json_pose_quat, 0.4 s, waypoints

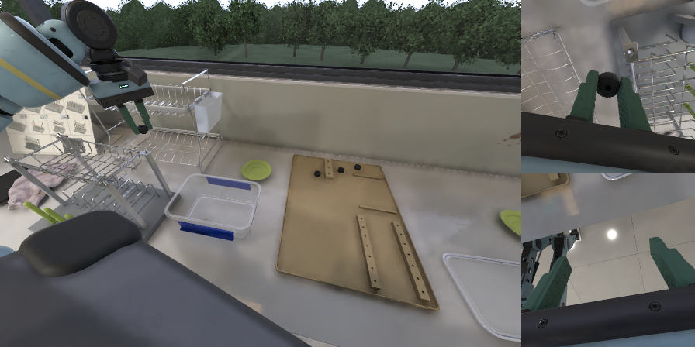R 354 -383 1106, 0 1 -100, 20 -98 -1, 90. L 412 513 1128, 0 0 -100, -97 25 0, 23. Base. Head 26 43. Camera 171 35 1355, 65 33 -68, 44 -90 0
{"right": {"position": [0.354, -0.383, 1.106], "rotation": [0.003, -0.995, -0.102, 0.001], "gripper": 0.090}, "left": {"position": [0.412, 0.513, 1.128], "rotation": [0.001, -0.613, 0.790, 0.002], "gripper": 0.023}, "base": [0.000, 0.000, 0.000], "head": [0.461, 0.752]}

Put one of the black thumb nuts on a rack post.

{"right": {"position": [0.354, -0.381, 1.107], "rotation": [0.002, -0.995, -0.102, 0.001]}, "left": {"position": [0.411, 0.515, 1.128], "rotation": [0.001, -0.613, 0.790, 0.000], "gripper": 0.000}, "base": [-0.011, 0.056, 0.125], "head": [0.463, 0.752]}
